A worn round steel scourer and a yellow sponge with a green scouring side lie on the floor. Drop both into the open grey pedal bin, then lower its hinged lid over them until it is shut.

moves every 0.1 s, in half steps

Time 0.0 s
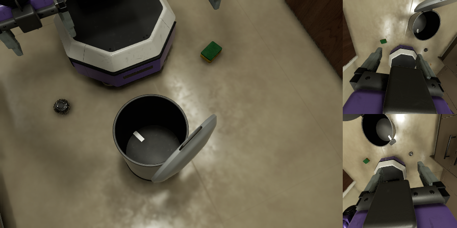C569 R443625336500600500409500458094e384573396 L537620361500600500409500458094e520574442

hold
L501508502500502500500
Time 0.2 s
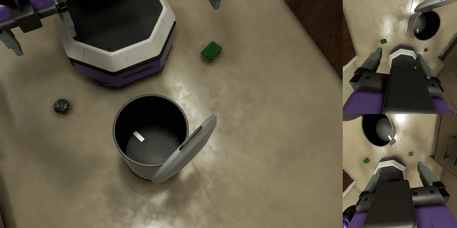C569 R443625336500600500409500458094e384573396 L537620361500600500409500458094e520574442

L503520508502506499500
L508548516504510501500
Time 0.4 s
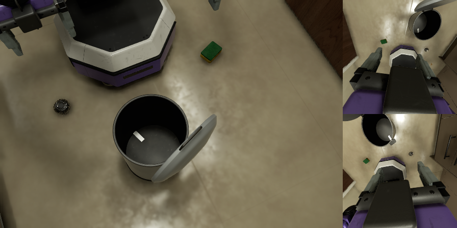C569 R443625336500600500409500458094e384573396 L537622361500600501408500460094e520574443

L511578526506514500500
L514604535507516502500
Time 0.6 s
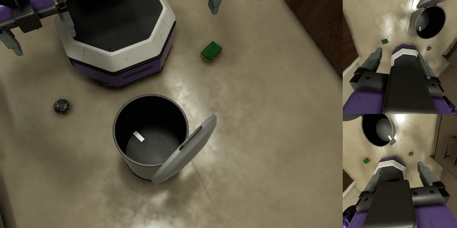C569 R443625336500600500409500458094e384573396 L538629364500600503407501464094e521573444

L516618541507518502500
L515622546507518502500
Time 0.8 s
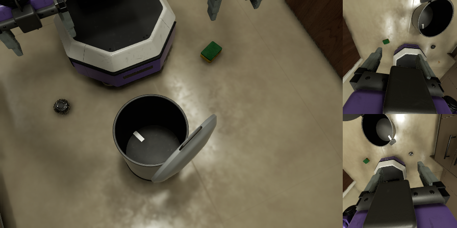C569 R443625336500600500409500458094e384573396 L540640367499600505405501469094e522573446

L516624547506518500500
L515624550506520500500
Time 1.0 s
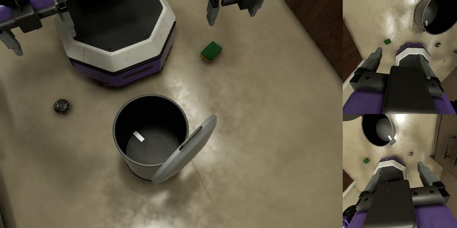C569 R443625336500600500409500458094e384573396 L541651371500600507403501474094e524573447

L513622551506520500500
L513620552504522501500
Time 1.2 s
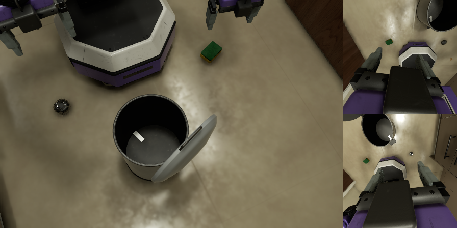C569 R443625336500600500409500458094e384573396 L542659375500600508402502479094e526573447

L513618552504522501500
L512618555504522499500
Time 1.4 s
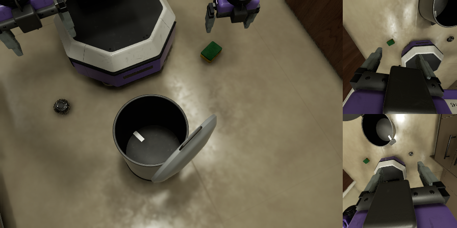C569 R443625336500600500409500458094e384573396 L543672380500599510401502487094e528574446

L511620558504522499500
L511620558502522499500
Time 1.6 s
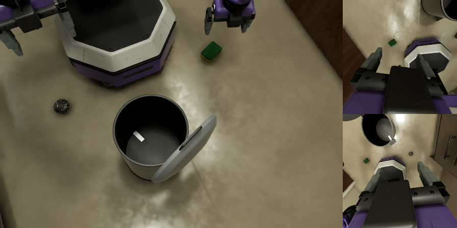C569 R443625336500600500409500458094e384573396 L544683385501599511400502494094e530576444

L511620558503524501500
L513618557501524502500
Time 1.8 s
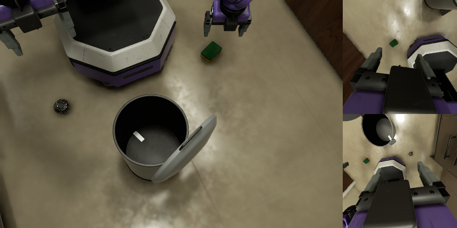C569 R443625336500600500409500458094e384573396 L545693390502599512400502501094e533578442

L513616559500524500500
L514614561500524500500e532538464
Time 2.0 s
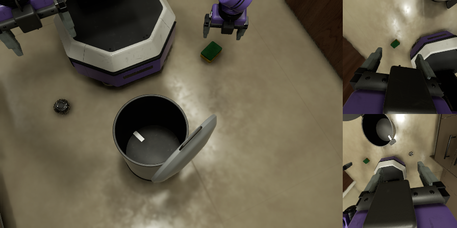C569 R443625336500600500409500458094e384573396 L547703395502599512400501508094e535581439

L512614561500524500500e530544458
L512614561500524500500
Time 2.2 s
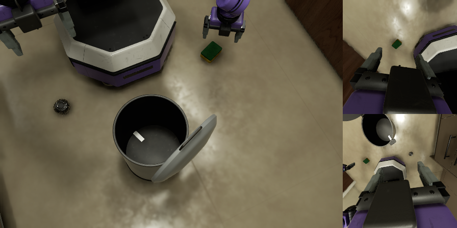C569 R443625336500600500409500458094e384573396 L548713401503599512401501516094e538584435

L512614561498524501500
L513614563498524501500
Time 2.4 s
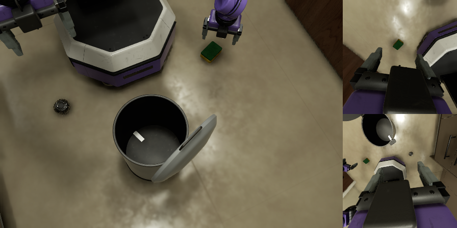C569 R443625336500600500409500458094e384573396 L549724406504599511403501523094e540589431

L513614563498524501500
L511614566498524501500
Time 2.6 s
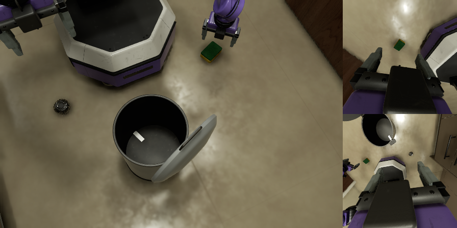C569 R443625336500600500409500458094e384573396 L550734411504599511405500530094e542596426

L512612568498524501500
L513612570498524501500
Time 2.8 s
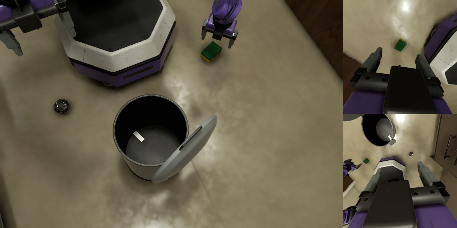C569 R443625336500600500409500458094e384573396 L551744417504599510407500537094e542603420

L515610569498524501500
L515610569496524501500
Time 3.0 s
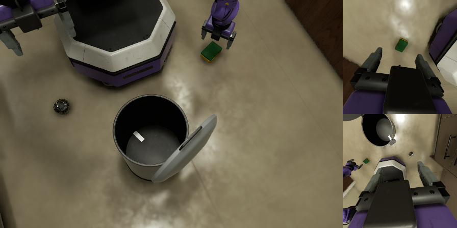C569 R443625336500600500409500458094e384573396 L552753423504599509410500544094e542613414

L515610569496524501500
L513610570496524501500
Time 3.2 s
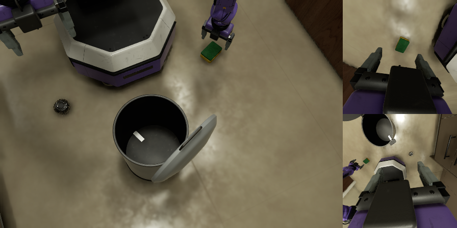C569 R443625336500600500409500458094e384573396 L553763429504600508413500550094e541624410

L513610570496522501500
L512610568496522501500
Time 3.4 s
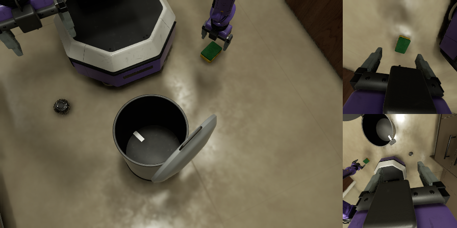C569 R443625336500600500409500458094e384573396 L554773435504600507417500556094e540636408

L513610565496520501500
L513600557498520501500
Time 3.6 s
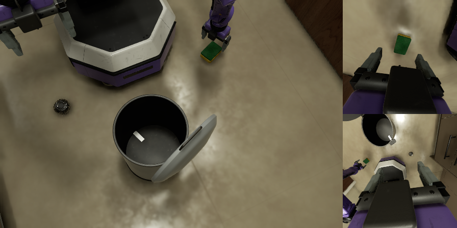C569 R443625336500600500409500458094e384573396 L555780440504600506420500560094e540647409

L509586547498516501500
L507566534498514501500
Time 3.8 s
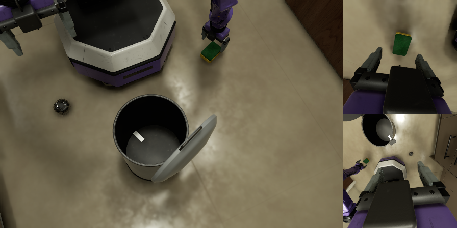C569 R443625336500600500409500458094e384573396 L556790445503600505424499565094e540657411

L505546522
L503526509500506500500
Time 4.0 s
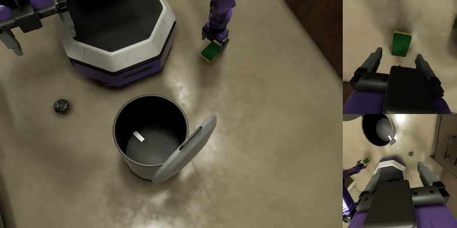C569 R443625336500600500409500458094e384573396 L557794447503600504426500567094e540662412

hold
hold
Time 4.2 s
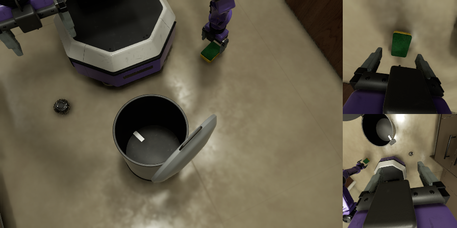C569 R443625336500600500409500458094e384573396 L557795447503600505426499568094e540664413

L500500500
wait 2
L501514504
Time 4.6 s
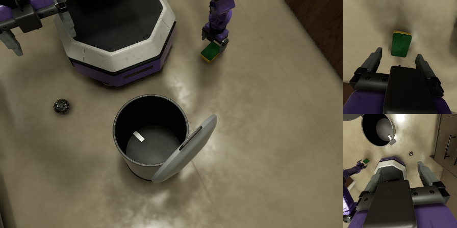C569 R443625336500600500409500458094e384573396 L557795447504600505426499568094e540664413

L501534508
L501562510
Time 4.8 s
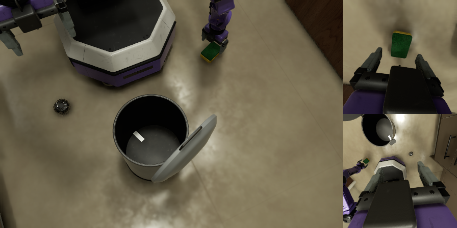C569 R443625336500600500409500458094e384573396 L557798448503600505426499568094e540666414

L501582510
L503588508499500498500
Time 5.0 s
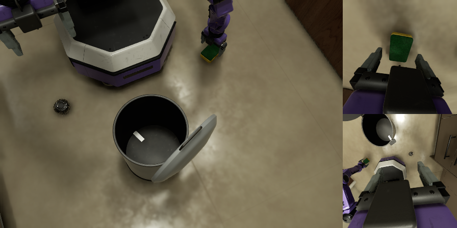C569 R443625336500600500409500458094e384573396 L557806449503600505426499568094e540671417

L502580506
L501560502
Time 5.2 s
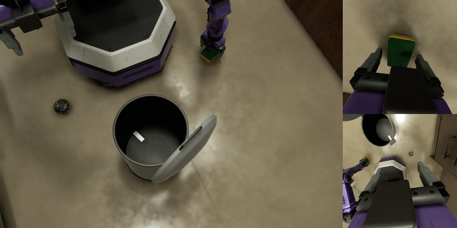C569 R443625336500600500409500458094e384573396 L557813449504600505426500567094e540678421

L503540501
L503522501
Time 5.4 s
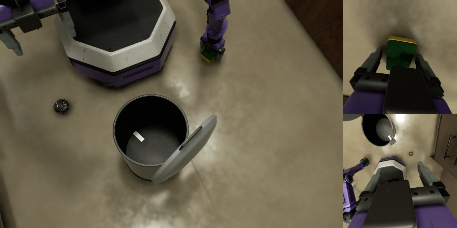C569 R443625336500600500409500458094e384573396 L558816449504600505426500568094e541681424

hold
hold
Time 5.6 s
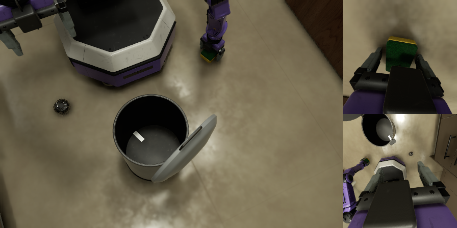C569 R443625336500600500409500458094e384573396 L558817449504600505426500568094e541682425

L500500500500500500460
L500500500500500500460
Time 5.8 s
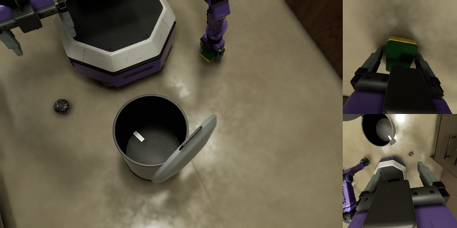C569 R443625336500600500409500458094e384573396 L558817449504600505426500568077e541682425

L500500500500500500460
L500500500500500500480
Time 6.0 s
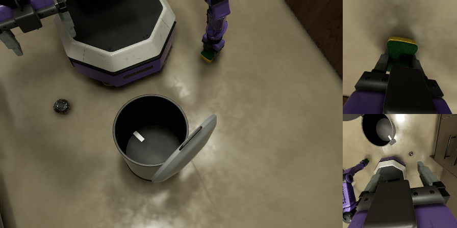C569 R443625336500600500409500458094e384573396 L558817449504600505426500568046e541682425

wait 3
L500500500500500500496
hold
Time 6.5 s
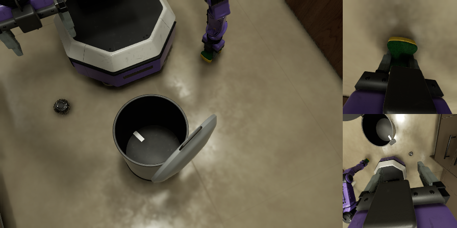C569 R443625336500600500409500458094e384573396 L558817449504600505426500568043e541682425

hold
L499486498
L498466494
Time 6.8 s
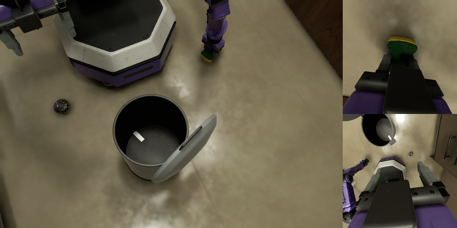C569 R443625336500600500409500458094e384573396 L558816449504600505426500568043e541682425

L494434481
L485408467501500502500
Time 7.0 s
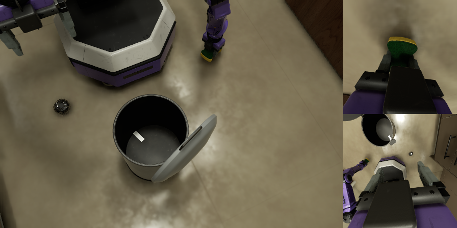C569 R443625336500600500409500458094e384573396 L557812448504600505426500567043e540678421

L478392446
L470390430
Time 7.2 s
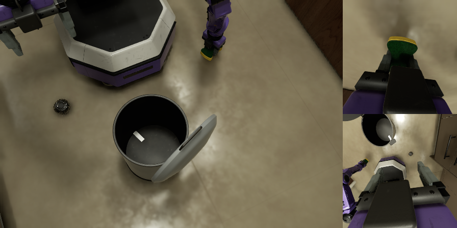C569 R443625336500600500409500458094e384573396 L556802444504600505426500567043e539669415

L466396417501500502500
L464400411501500504500
